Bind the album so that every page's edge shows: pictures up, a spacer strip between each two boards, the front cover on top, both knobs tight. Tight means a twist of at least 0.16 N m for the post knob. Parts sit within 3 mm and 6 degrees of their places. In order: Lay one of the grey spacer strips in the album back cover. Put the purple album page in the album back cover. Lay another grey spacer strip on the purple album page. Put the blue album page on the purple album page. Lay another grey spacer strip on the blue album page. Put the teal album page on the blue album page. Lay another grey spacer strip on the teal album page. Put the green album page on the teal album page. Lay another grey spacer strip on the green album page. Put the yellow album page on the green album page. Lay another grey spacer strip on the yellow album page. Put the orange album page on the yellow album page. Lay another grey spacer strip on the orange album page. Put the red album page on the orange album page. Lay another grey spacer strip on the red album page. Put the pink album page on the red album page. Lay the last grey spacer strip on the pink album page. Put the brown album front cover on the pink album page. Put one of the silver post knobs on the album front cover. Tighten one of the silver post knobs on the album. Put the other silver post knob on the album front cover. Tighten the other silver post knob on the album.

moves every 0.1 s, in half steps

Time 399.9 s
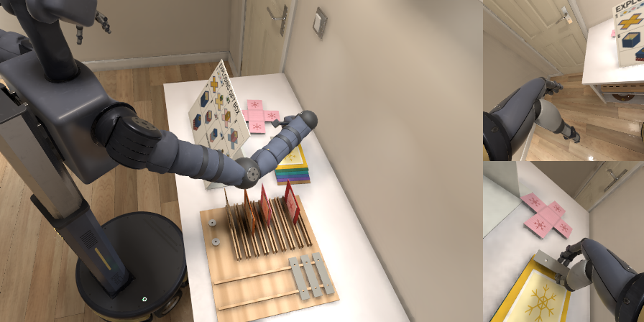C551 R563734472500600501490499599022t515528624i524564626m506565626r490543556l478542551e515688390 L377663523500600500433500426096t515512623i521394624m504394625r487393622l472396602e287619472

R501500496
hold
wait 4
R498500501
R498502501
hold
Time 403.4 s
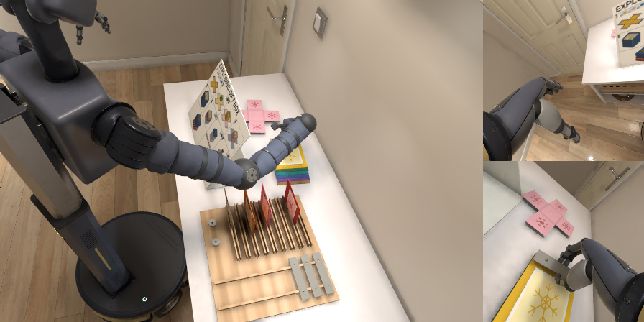C551 R562737471500600501490499599022t515527624i523564625m506564625r490543556l478542551e514689389 L377663523500600500433500426096t515512623i521394624m504394625r487393622l472396602e287619472

R500508500
R500508500
hold
Rt500504499i500499500m500498499
hold
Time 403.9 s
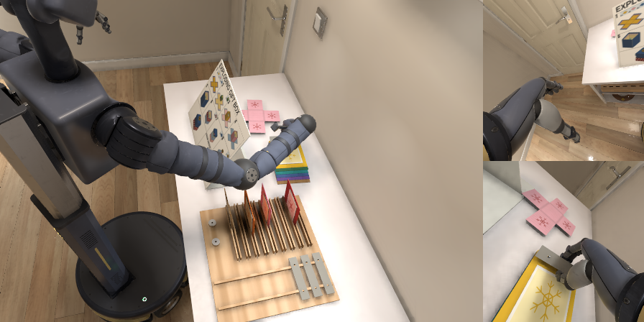C551 R562738471500600501490499599012t516534623i523560624m506560624r490543556l478542551e514690390 L377663523500600500433500426096t515512623i521394624m504394625r487393622l472396602e287619472

hold
Rt500503500i500498500
R500500500
Rt500504499m500499500
Rt500505499i500498500m500498500
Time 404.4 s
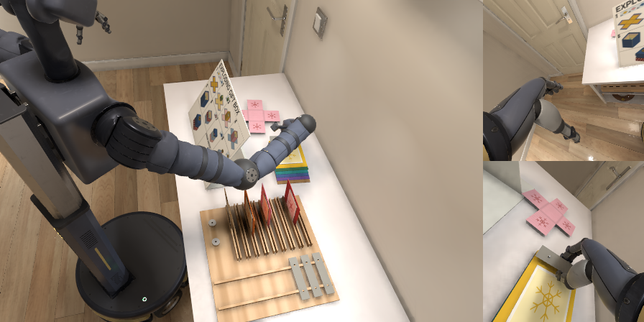C551 R562738471500600501490499599010t516534623i523560624m506559624r490543556l478542551e514690390 L377663523500600500433500426096t515512623i521394624m504394625r487393622l472396602e287619472

hold
Rt500504499
Rt500502500i500499500
Rt500499500i500501500m500501500
Rt500498500i500502500m500503500
